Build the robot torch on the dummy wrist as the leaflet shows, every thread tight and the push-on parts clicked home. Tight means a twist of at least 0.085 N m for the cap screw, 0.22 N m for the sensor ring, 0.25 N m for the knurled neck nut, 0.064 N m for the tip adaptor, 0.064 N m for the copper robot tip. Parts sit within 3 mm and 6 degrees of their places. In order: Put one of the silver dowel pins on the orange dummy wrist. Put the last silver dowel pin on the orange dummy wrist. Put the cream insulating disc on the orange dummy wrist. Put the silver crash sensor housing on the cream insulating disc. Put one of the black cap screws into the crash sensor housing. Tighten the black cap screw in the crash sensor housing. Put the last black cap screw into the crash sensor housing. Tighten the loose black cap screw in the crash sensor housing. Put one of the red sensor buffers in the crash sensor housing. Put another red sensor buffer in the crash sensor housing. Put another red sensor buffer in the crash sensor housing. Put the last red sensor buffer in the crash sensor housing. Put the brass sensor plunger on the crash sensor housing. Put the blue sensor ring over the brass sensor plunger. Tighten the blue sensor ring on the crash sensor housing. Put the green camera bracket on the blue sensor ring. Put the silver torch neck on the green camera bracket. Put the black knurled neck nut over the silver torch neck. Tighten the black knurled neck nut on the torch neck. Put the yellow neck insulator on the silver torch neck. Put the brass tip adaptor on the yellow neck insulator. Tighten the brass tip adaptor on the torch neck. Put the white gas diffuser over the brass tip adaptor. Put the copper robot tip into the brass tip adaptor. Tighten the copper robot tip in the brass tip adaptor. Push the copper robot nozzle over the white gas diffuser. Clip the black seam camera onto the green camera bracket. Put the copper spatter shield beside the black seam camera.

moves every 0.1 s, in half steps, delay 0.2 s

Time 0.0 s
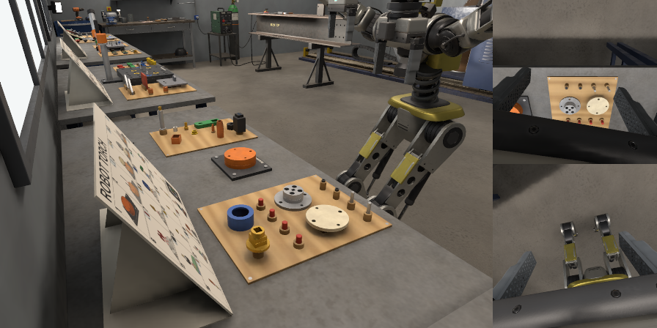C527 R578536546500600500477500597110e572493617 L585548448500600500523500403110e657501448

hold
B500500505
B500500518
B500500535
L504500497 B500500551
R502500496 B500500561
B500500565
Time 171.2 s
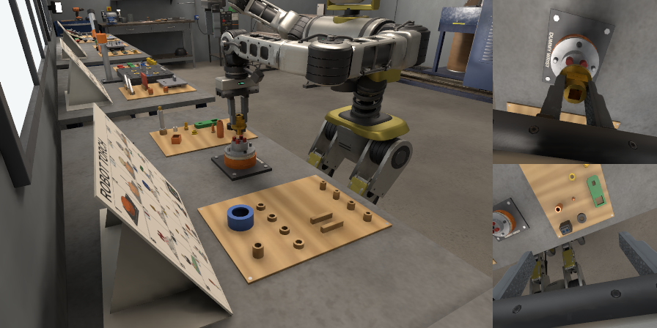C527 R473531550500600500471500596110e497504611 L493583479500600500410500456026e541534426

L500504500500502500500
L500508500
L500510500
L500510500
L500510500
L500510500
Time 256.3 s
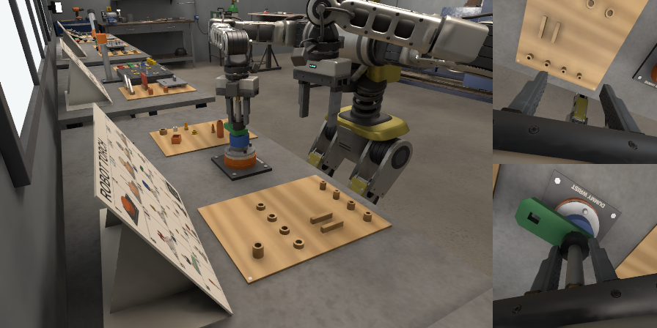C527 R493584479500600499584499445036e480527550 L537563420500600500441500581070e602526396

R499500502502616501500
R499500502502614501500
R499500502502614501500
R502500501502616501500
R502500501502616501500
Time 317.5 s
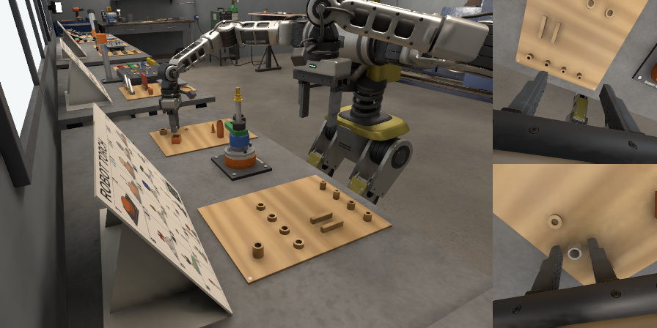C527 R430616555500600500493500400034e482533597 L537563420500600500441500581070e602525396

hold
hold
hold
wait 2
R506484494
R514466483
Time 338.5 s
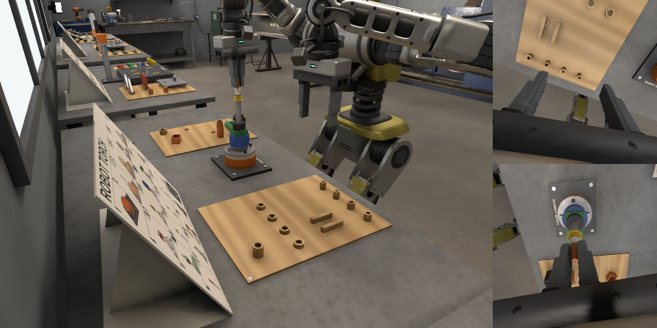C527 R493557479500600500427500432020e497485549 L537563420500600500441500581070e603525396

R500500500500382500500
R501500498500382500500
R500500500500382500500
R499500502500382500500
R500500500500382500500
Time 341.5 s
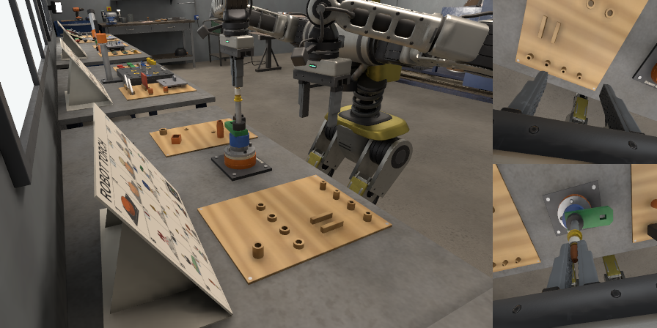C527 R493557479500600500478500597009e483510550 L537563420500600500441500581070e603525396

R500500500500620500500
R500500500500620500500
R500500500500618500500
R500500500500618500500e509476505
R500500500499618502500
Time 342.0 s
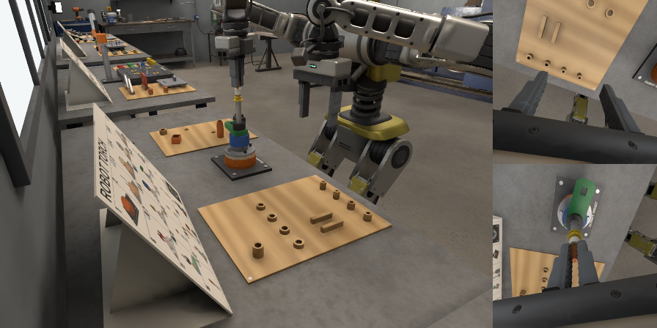C527 R493557479500600500578500562009e485505550 L537563420500600500441500581070e603525396

R500500500499618502500
R500500500500618500500
R500500500500618500500
R500500500499618502500e516472500
R500500500500618500500
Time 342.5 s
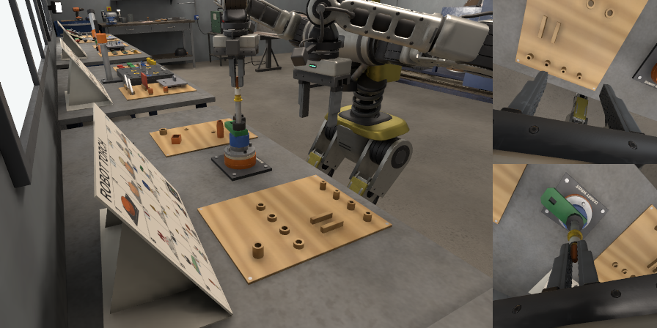C527 R493557479500600500590500457009e488499551 L537563420500600500441500581070e603525396

R500500500500618500500
R500500500500618500500
R500500500500618500500e521468495
R500500500500618500500
R500500500500618500500
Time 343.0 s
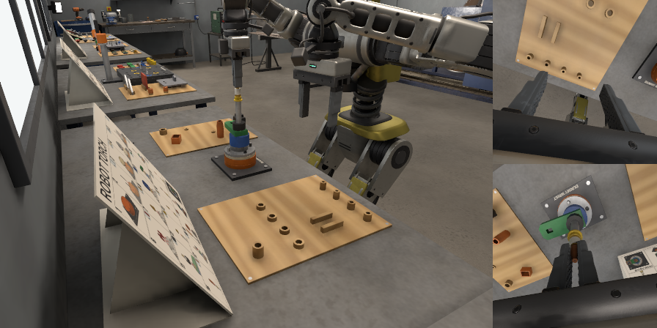C527 R493557479500600500500500400009e492491550 L537563420500600500441500581070e602525396

R500500500500618500500
R500500500502610501500
R500500500502568501500
R499500502500516500510
R499500502500454500509
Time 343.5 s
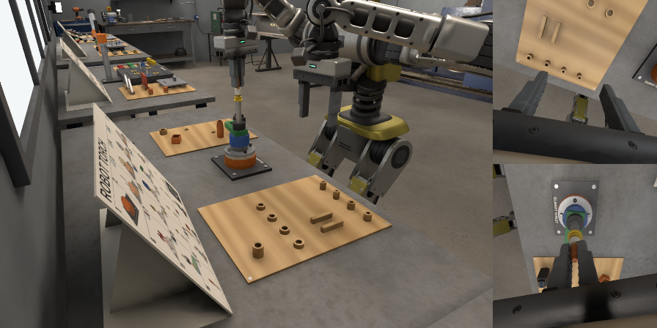C527 R493557479500600500418500443009e498485549 L537563420500600500441500581070e603525396

R500500500500404500500
R498500499500384500500
R498500499500382500500
R500500500500382500500e482524504
R500500500500382500500
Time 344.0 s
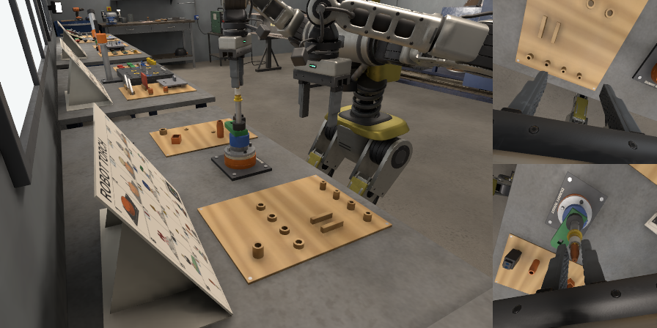C527 R493557479500600500484500401018e493491550 L537563420500600500441500581070e603525396

R500500500500382500500
R500500500500382500500
R500500500500382500500
R500502500500382500500e488522500
R500502500500382500500
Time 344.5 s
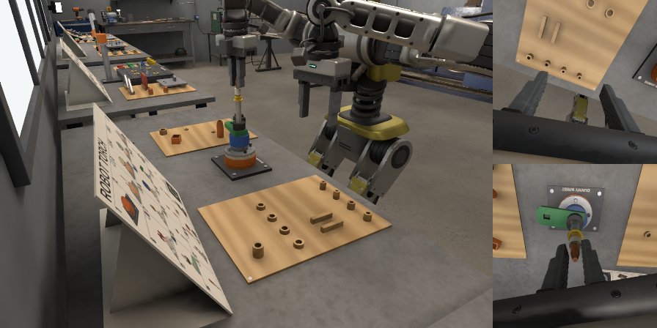C527 R493557479500600500582500443018e488498551 L537563420500600500441500581070e603525396

R502500501500382500500
R500500500500382500500
R500500500500382500500
R500500500500382500500e494516499
R500500500500382500500
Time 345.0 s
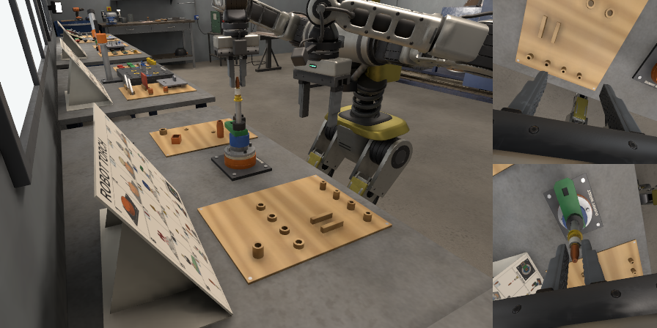C527 R493557479500600500587500549018e485505551 L537563420500600500441500581070e603525396

R500500500500382500500
R500500500500382500500
R500500500500382500500
R500500500500382500500
R500502500502382501500e498510495
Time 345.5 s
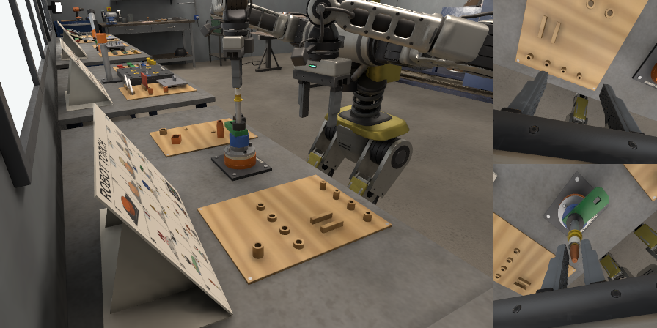C527 R493557479500600500494500600018e483510550 L537563420500600500441500581070e602525396

R500500500502382501500
R501500498500382500500
R500500500500390500500
R500500500500432500500
R500500500500476500500
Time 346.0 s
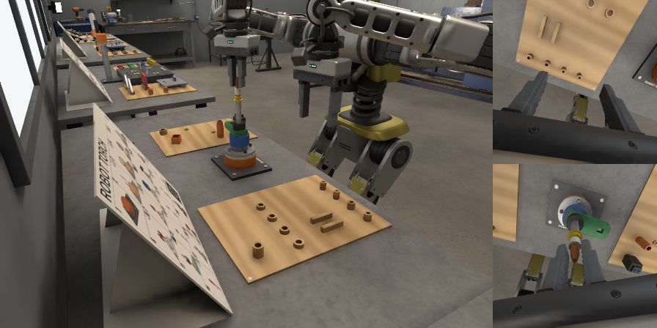C527 R493557479500600500408500540018e482514549 L537563420500600500441500581070e602525396

hold
hold
R500500500502550501482
R500500500500600500500
R500500500500618500500e504480505
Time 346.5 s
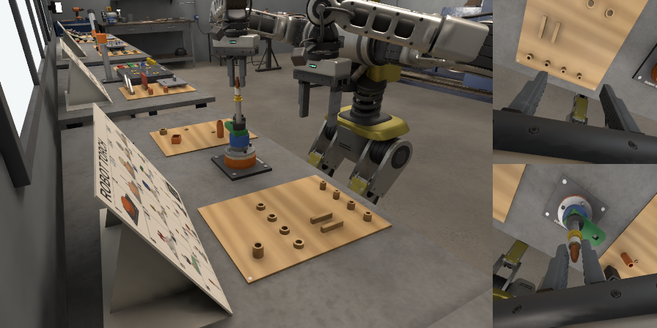C527 R493557479500600500410500544016e482514549 L537563420500600500441500581070e602525396

R500500500500618500500
R500500500500618500500
R500500500498618499500
R500500500498618499500
R500500500500618500500e507478504
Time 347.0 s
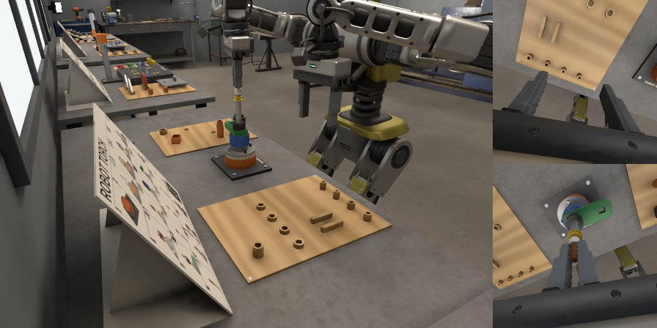C527 R493557479500600500500500600009e483510550 L537563420500600500441500581070e602525396

R500500500500618500500
R500500500500618500500
R500500500500620500500
R500500500500620500500
R500500500500618500500e511474501
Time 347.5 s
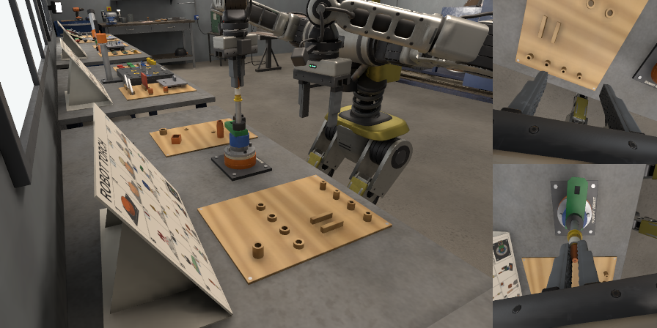C527 R493557479501600500590499543009e485505551 L537563420500600500441500581070e602525396

R500500500500618500500
R500500500502618501500
R500500500502618501500
R500500500500618500500e516472500
R500500500499618502500
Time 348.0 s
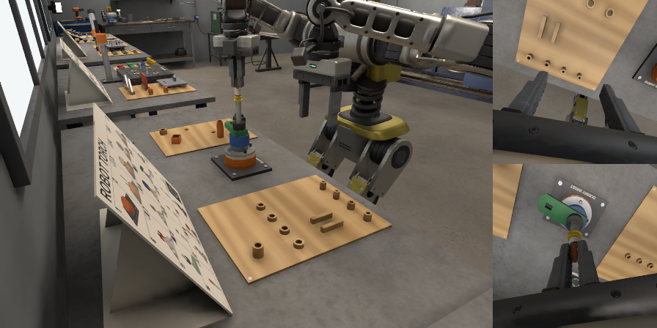C527 R493557479500600500578500438009e488498551 L537563420500600500441500581070e603525396

R500500500500618500500
R500500500500618500500
R500500500500618500500
R500500500500618500500e524468493
R500500500500618500500
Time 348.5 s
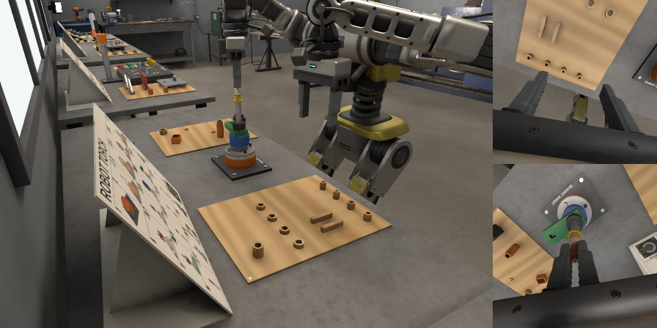C527 R493557479500600500478500402009e493491550 L537563420500600500441500581070e602525396

R500500500500610500500
R500500500500568500500
R500500500500516500510
R500500500500454500509
R500500500500404500500
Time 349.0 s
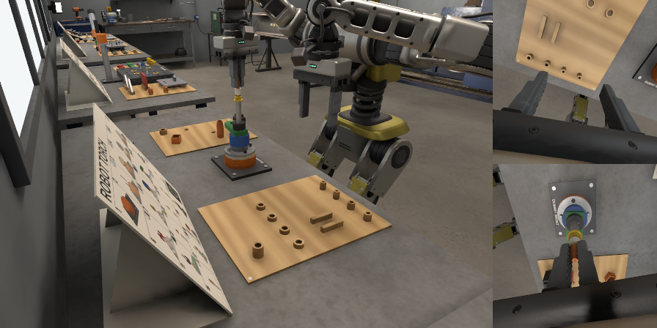C527 R493557479500600500418500442011e498485549 L537563420500600500441500581070e602525396

R497500501500384500500
R499500502502382501500
R500500500502382501500
R501502498500382500500e483524502
R500502500500382500500
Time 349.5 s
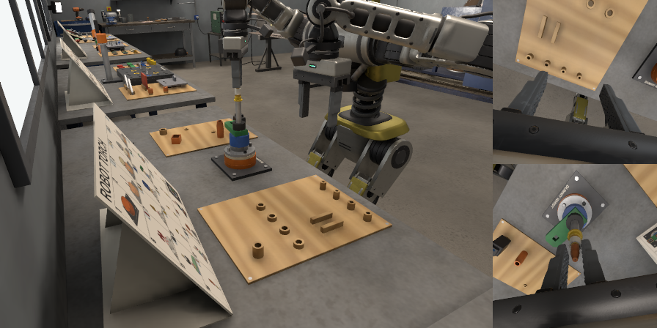C527 R493557479500600500507500400018e491493550 L537563420500600500441500581070e603525396

R500500500500382500500
R500500500500382500500
R500500500500382500500
R500500500500382500500
R500500500500382500500e492518498
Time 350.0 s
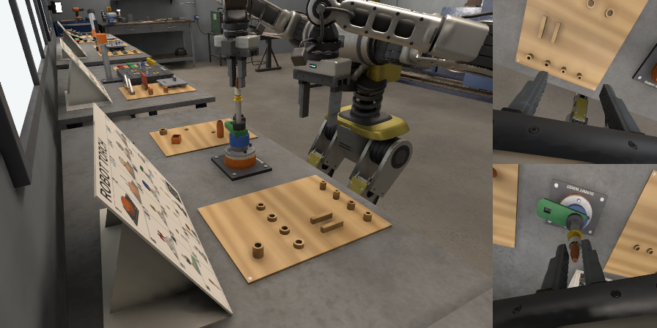C527 R493558479500600500593500463018e487500551 L537563420500600500441500581070e603525396

R500500500500382500500
R500500500500382500500
R500500500500382500500
R500500500500382500500
R500500500502382501500
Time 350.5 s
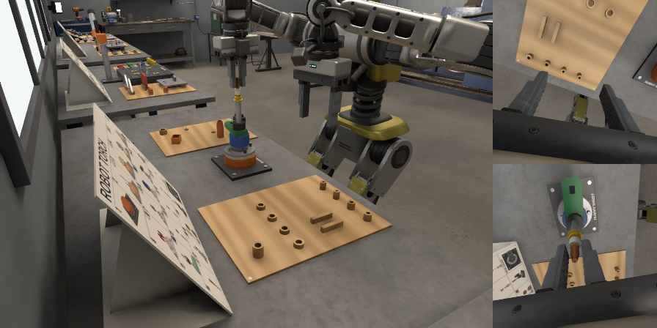C527 R493557479500600499574500567018e484506551 L537563420500600500441500581070e603525396

R500500500502382501500e497514494
R500500500500382500500
R501500498501382498500
R500502500500382500500
R500500500500382500500
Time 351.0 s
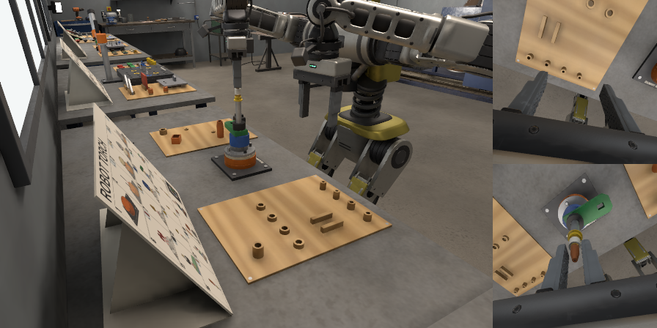C527 R493557479500600500472500596018e483511550 L537563420500600500441500581070e603525396

R499500502500382500500e498508499
R500500500500390500500
R501500498500432500500
R500500500500484500482
R500500500502546501500
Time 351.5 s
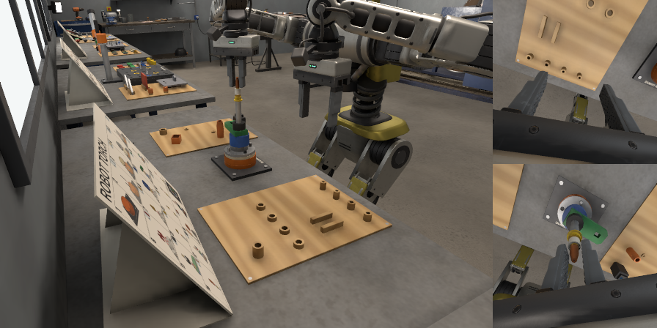C527 R493557479500600500405500532018e482514549 L537563420500600500441500581070e602525396

R500500500502594501500
R500500500500614500500
R500500500500618500500
R500500500500620500500e504480505
R500500500500620500500
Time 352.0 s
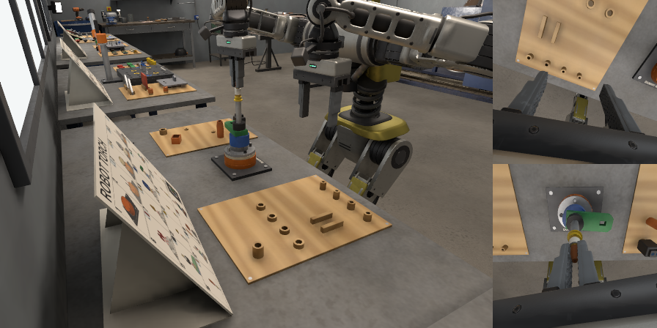C527 R493557479500600500456500590009e483512549 L537563420500600500441500581070e602525396

R500500500500618500500
R500500500500618500500
R500500500500618500500e507478504
R500500500499618502500
R500500500499618502500
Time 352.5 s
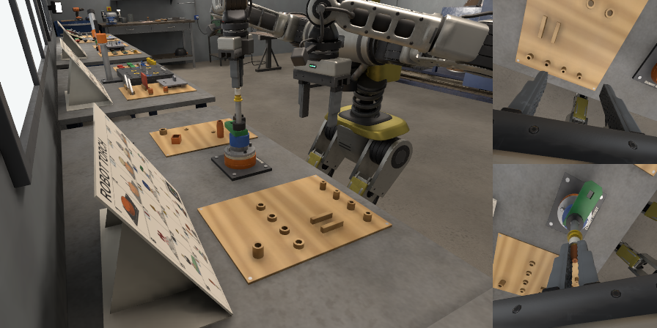C527 R493558479500600500562500578009e484507550 L537563420500600500441500581070e603525396

R500500500500618500500
R500500500500618500500
R500500500500618500500e512474502
R500500500500618500500
R500500500500618500500
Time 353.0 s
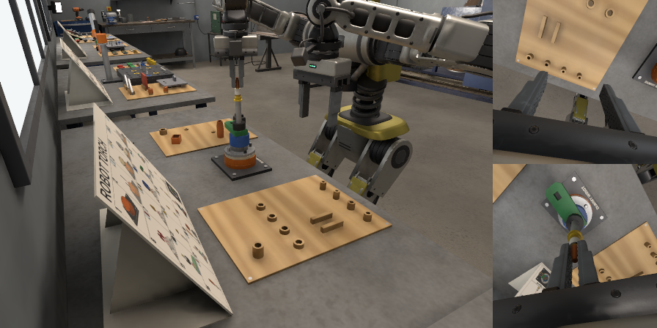C527 R493558479500600500598500478009e487501551 L537563420500600500441500581070e603525396

R500500500499618502500
R500500500499618502500
R500500500500618500500e518470496
R500500500500618500500
R500500500500620500500
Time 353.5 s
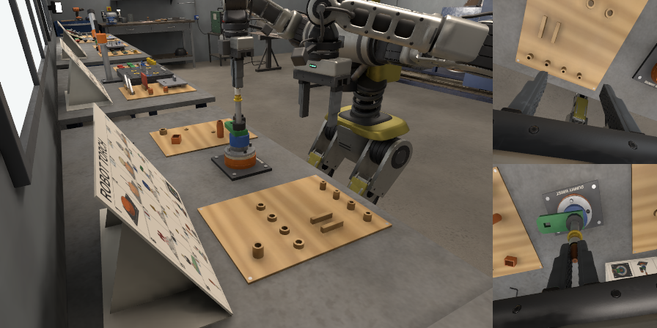C527 R493558479500600500523500403010e491494551 L537563420500600500441500581070e602525396

R500500500500620500500
R498500499500620500500
R500500500500612500500
R500500500500570500500
R500500500500524500500
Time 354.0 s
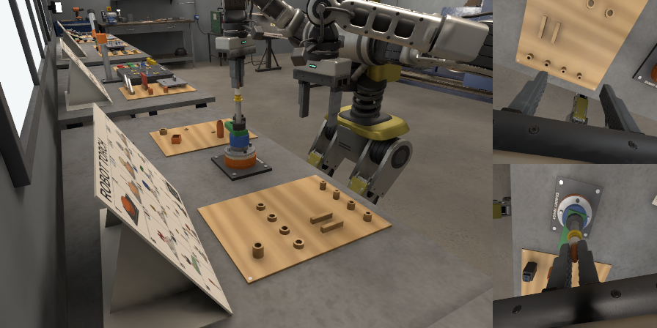C527 R493558479500600500424500435010e496487549 L537563420500600500441500581070e603525396

hold
hold
R500500500500500500511
hold
hold
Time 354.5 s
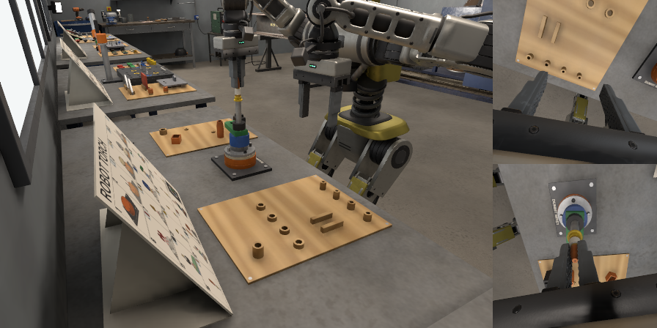C527 R493558479500600500418500443020e497486549 L537563420500600500441500581070e603525396

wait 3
R500478500
R500454500
R499424502e521474507
R497414510500500500524
R485452549
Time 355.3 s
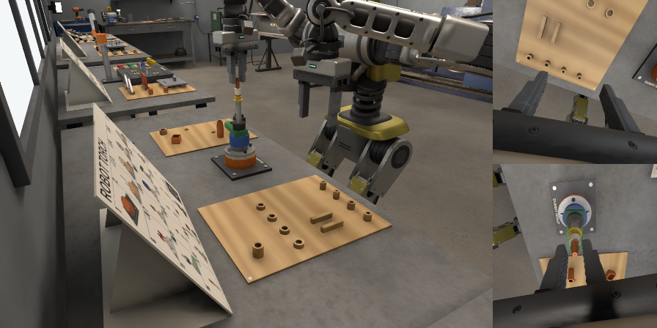C527 R493551479500600500417500443020e499483550 L537563420500600500441500581070e603525396

R470504591
R463532612500498500500
R465538613
R468538612
R466538611501498498500
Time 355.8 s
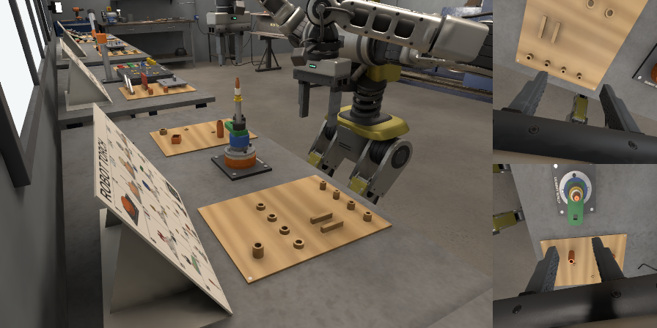C527 R487546499500600500418499443044e496483573 L536563420500600500441500581070e602525396

R466540611
R468546608502498501500e495560600
R473566590502498501500e487580586
R478592568e481586563
R486610538e479572530
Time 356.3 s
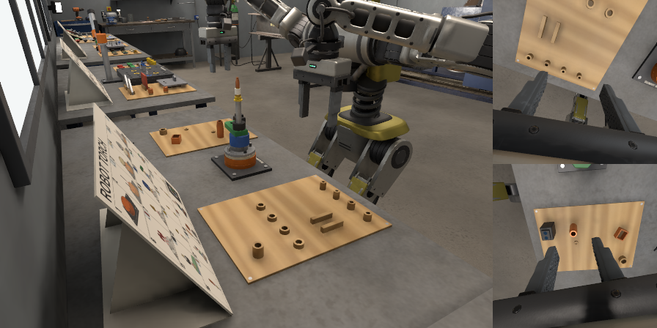C527 R477558529500600499419499441044e494497600 L537563420500600500441500581070e603526396

R495616513e477556504
R499610502e476554494
R500598500e478550490
R500574500
R501548498
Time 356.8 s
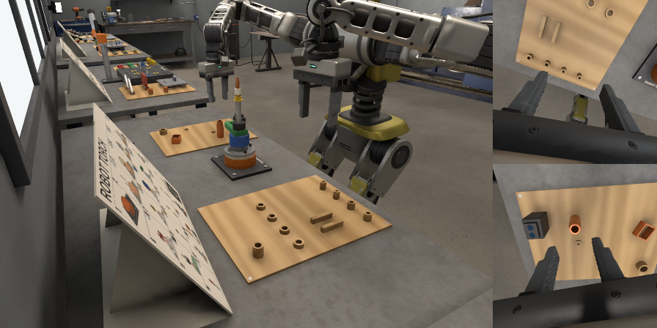C527 R475588536500600500419500441044e488514603 L537563420500600500441500581070e603525396

R501522498e496518500
R500506500
hold
hold
R500520500500498500500
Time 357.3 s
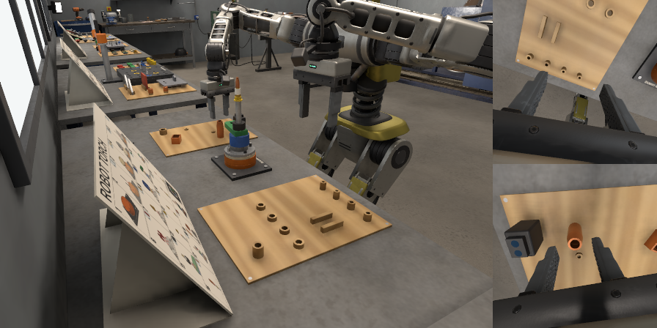C527 R475597536500600500419500441044e486518603 L537563420500600500441500581070e602525396

R499540502
R499550502
R500552500e491536495
R500548500
R499540502
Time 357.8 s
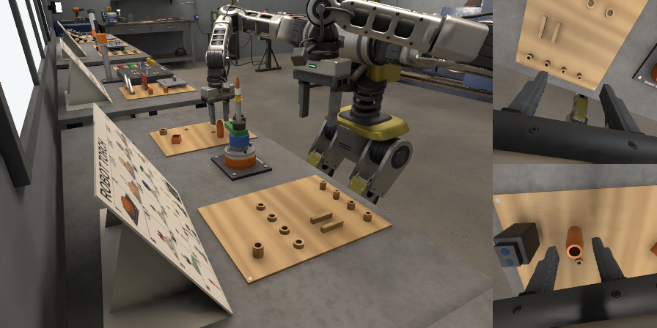C527 R475605536500600500420500441044e485523601 L537563420500600500441500581070e602525396

R499522502
R500506500
R500500500
R500500500500500500460
R500500500500500500460
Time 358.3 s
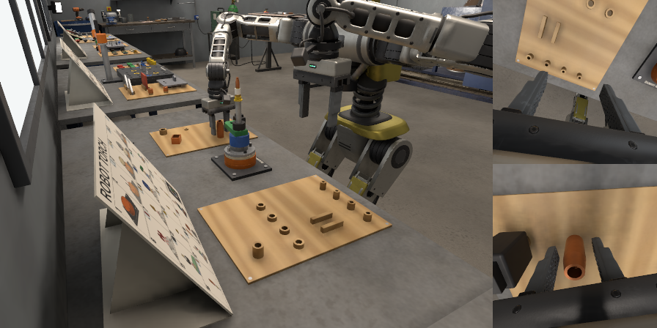C527 R475612536500600500420500441044e484526600 L537563420500600500441500581070e603525396

R500500500500500500470
hold
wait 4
R501482494
R505460487
R510442469500498500500
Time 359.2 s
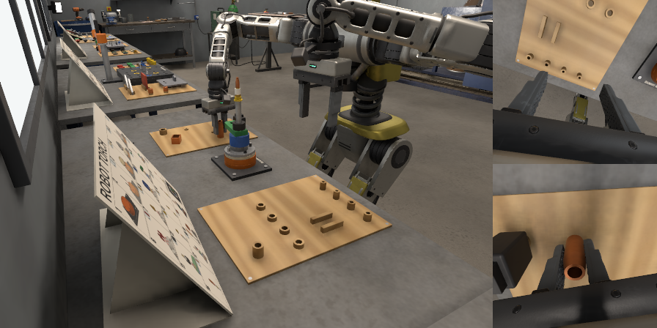C527 R475612536500600500420500441024e484526600 L537563420500600500441500581070e603525396

R515430451
R519420437500498500500
R522414432500498500500e491452447
R522410432500496500500
R521410429
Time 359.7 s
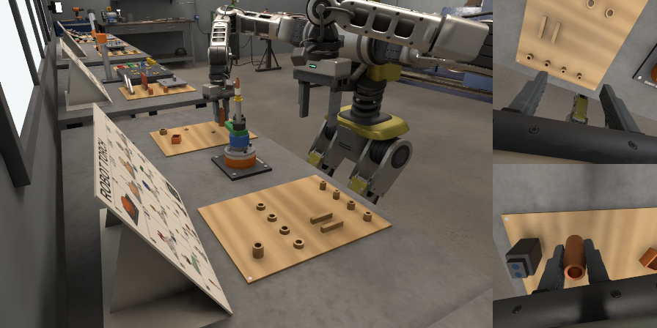C527 R479594524500600500420500439024e482517591 L537563420500600500441500581070e603525396

R521410429501498498500
R523410430500496500500
R523410430
R522410432500498500500
R520412431500496500500
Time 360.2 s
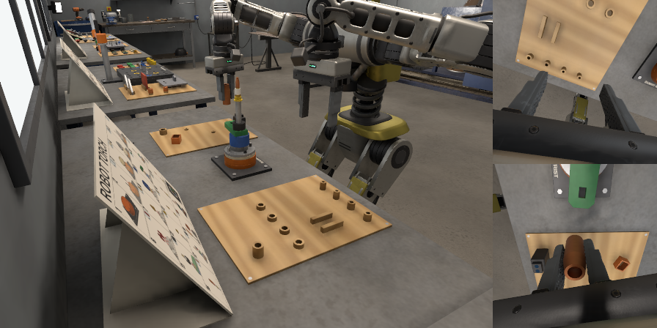C527 R485569505499600500422500437024e483504574 L537563420500600500441500581070e602525396

R521412429498496499500
R523410430
R521418434500498500500
R517454448
R511494463500498500500
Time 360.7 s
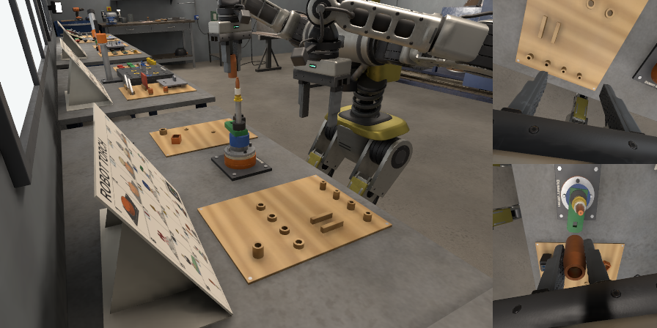C527 R491544486500600500424500435024e489494556 L537563420500600500441500581070e602525396

R503522481
R500530496
R499520502
R499508502
hold
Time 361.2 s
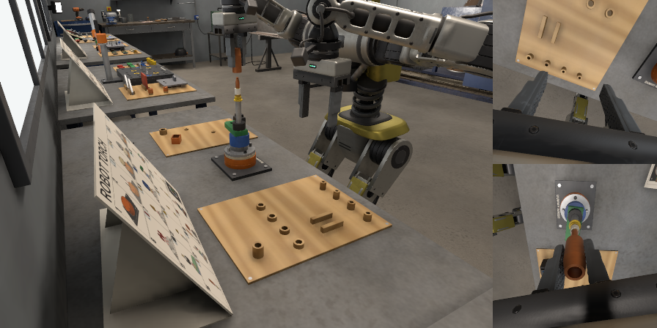C527 R493545479500600500425500434024e490496551 L537563420500600500441500581070e603525396

hold
R500502500
R500508500e502496501
R500522500
R501534498
